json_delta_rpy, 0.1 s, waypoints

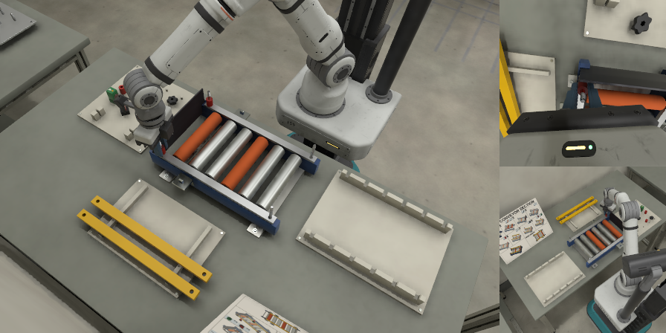R 556 -244 911, 0 0 -100, -97 -23 0, 18. Base. Camera 910 269 1722, -46 -29 -84, -56 83 2

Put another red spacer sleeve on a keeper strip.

{"arm": {"position": {"x": 0.1, "y": 0.0, "z": -6.2}, "rotation": {"roll": -0.1, "pitch": 0.3, "yaw": 0.3}, "grip": 0.09}, "base": {"forward": -0.1, "left": 0.1, "turn_left": 0.1}}
